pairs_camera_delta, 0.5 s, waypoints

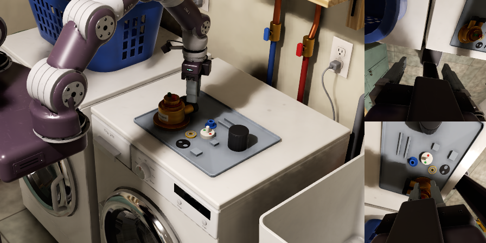R 32 -76 1751, -2 83 55, -28 53 -80, 28. L -255 -310 1794, -2 83 55, 65 43 -62, 94. Base. Camera 1031, 2 -83 -55

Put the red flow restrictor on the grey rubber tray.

R: position x=-56 y=-14 z=+34 rotation rx=-0.5 ry=+27.6 rz=+18.3 | L: position x=+0 y=+0 z=+0 rotation rx=+0.0 ry=+0.0 rz=-0.1 | base forward=+0 left=+0 turn_left=+0.0
